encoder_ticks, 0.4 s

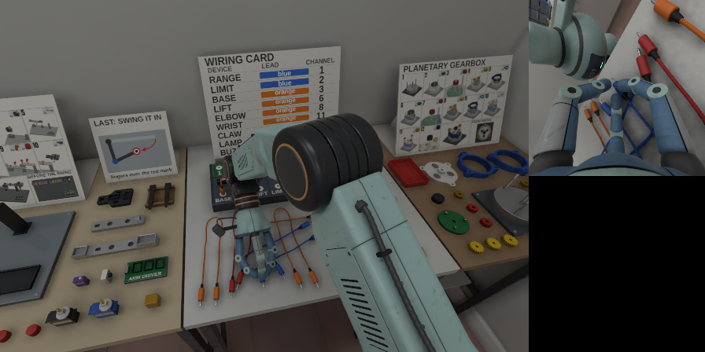R joints -17 42 85 9 97 11, 313 154 17, -83 -5 -56, 56 3 -83, 14, tips 0 -18 146, 12 2 143, -13 7 145. Torso joints 146. Base. Camera 62 195 598, 68 -13 -72, -19 -98 0
1857,2523,3015,2150,3148,2177,14,0,-18,146,12,2,143,-13,7,145,146,0,0,2048

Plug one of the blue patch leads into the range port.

1858,2526,3015,2149,3146,2177,28,0,-19,147,21,15,149,-19,11,148,146,0,0,2048
